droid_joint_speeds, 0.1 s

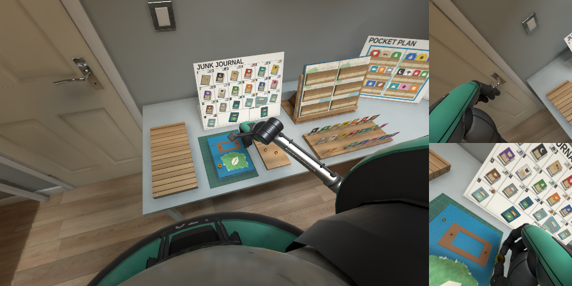R joints -5 38 -18 119 11 -67 38, 414 -234 40, 0 -1 -100, 100 -7 0, 5, tips 18 33 106, 18 60 107, 7 45 62, -10 42 56, -22 41 51. L joints 104 70 -58 116 86 -102 43, 406 274 507, 0 0 -100, -100 0 0, 96, tips 15 12 123, 21 -106 124, 4 -106 125, -13 -107 122, -28 -104 102. Torso joints 359. Base. Head -14 54. Camera 83 -18 579, 54 -14 -83, -25 -97 1

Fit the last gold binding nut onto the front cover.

[0.27, 0.09, -0.25, -0.13, 0.43, 0.24, -0.59, 1.00, 0.000, 0.000, 0.000, 0.000, 0.000, 0.000, 0.000, 0.000, 0.000, 0.000, 0.000, 0.000, 0.000, 0.000, 0.000, 0.00, 0.00, 0.00, 0.00, 0.00, 0.00, -0.01, 0.00, 0.000, 0.000, 0.000, 0.000, 0.000, 0.000, 0.000, 0.000, 0.000, 0.000, 0.000, 0.000, 0.000, 0.000, 0.000, 0.000, 0.000, 0.000, 0.00, 0.00, 0.00]
